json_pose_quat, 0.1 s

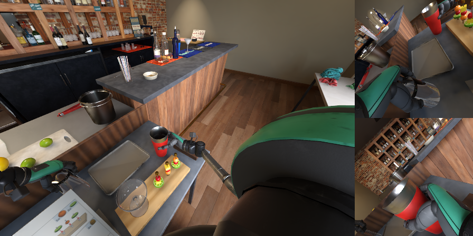R 496 -236 106, 37 92 -13, 93 -38 0, 75, tips 14 6 125, 21 97 125, 4 94 126, -12 93 122, -28 93 108. L 532 179 120, -1 -1 -100, -56 83 0, 58, tips 15 -11 125, 21 -82 125, 4 -86 125, -12 -81 122, -27 -80 109. Base. Head -36 39. Camera 69 -50 650, 63 -45 -63, -59 -81 0
{"right": {"position": [0.496, -0.236, 0.106], "rotation": [0.369, -0.623, -0.419, -0.548], "gripper": 0.075, "thumb": [0.014, 0.006, 0.125], "index": [0.021, 0.097, 0.125], "middle": [0.004, 0.094, 0.126], "ring": [-0.012, 0.093, 0.122], "little": [-0.028, 0.093, 0.108]}, "left": {"position": [0.532, 0.179, 0.120], "rotation": [0.004, 0.294, -0.956, 0.004], "gripper": 0.058, "thumb": [0.015, -0.011, 0.125], "index": [0.021, -0.082, 0.125], "middle": [0.004, -0.086, 0.125], "ring": [-0.012, -0.081, 0.122], "little": [-0.027, -0.080, 0.109]}, "base": [0.000, 0.000, 0.000], "head": [-0.627, 0.688]}

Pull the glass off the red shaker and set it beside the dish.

{"right": {"position": [0.496, -0.235, 0.106], "rotation": [0.368, -0.623, -0.420, -0.548], "gripper": 0.060, "thumb": [0.016, 0.042, 0.119], "index": [0.021, 0.086, 0.127], "middle": [0.005, 0.080, 0.125], "ring": [-0.012, 0.087, 0.123], "little": [-0.028, 0.092, 0.108]}, "left": {"position": [0.532, 0.179, 0.119], "gripper": 0.045, "thumb": [0.015, -0.012, 0.125]}, "head": [-0.624, 0.688]}
